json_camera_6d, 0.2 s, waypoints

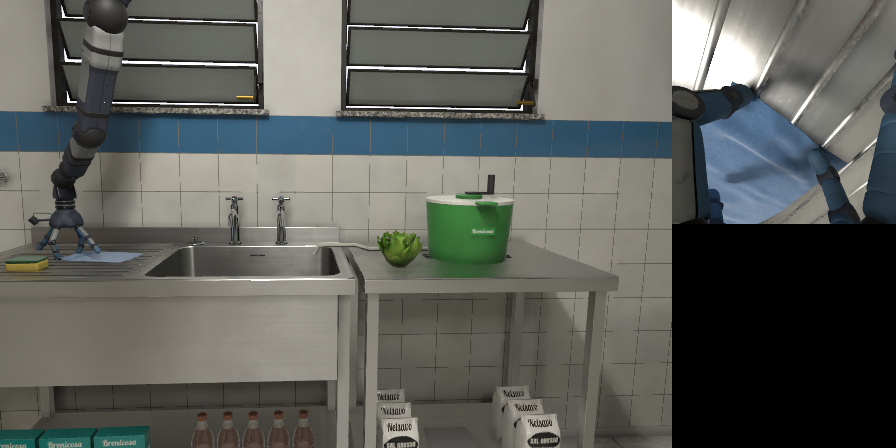R -906 97 1629, -1 99 14, 20 -13 97, 78, tips 0 -48 146, 112 0 132, -1 47 146, -113 0 131. Base. Camera 1229, 1 -99 -13
{"arm": {"position": [-0.906, 0.097, 1.629], "rotation": [-0.980, -0.039, 0.194, 0.197, -0.132, 0.971], "gripper": 0.078, "thumb": [0.000, -0.048, 0.146], "index": [0.112, 0.000, 0.132], "middle": [-0.001, 0.047, 0.146], "ring": [-0.113, 0.000, 0.131]}, "base": [0.000, 0.000, 0.000]}

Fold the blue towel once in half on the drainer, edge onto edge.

{"arm": {"position": [-0.904, 0.100, 1.628], "rotation": [-0.980, -0.035, 0.194, 0.197, -0.124, 0.972], "gripper": 0.063, "thumb": [0.000, -0.042, 0.145], "index": [0.104, 0.000, 0.138], "middle": [0.000, 0.037, 0.145], "ring": [-0.107, 0.000, 0.136]}, "base": [0.000, 0.000, 0.000]}
